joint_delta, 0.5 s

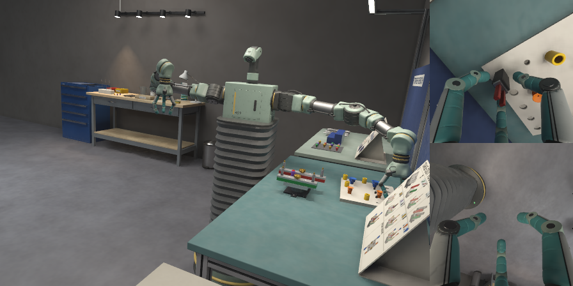R joints 124 88 -95 129 -127 145 -103, 283 -420 270, 0 0 -100, 1 -100 0, 63, tips 0 -39 147, 34 20 147, -34 20 147. L joints 90 72 -116 38 -94 84 -153, 388 752 56, 3 5 -100, -4 -100 -5, 48, tips 0 32 146, 28 -16 146, -27 -16 146. Torso joints 400. Base. Camera 1818 453 513, -92 -33 -23, -36 93 7

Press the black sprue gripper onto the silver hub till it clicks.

R500500500500500500500499t500499500i500500500m500500500 L493497502494505497498478t500487498i487507497m512507497 B500500500
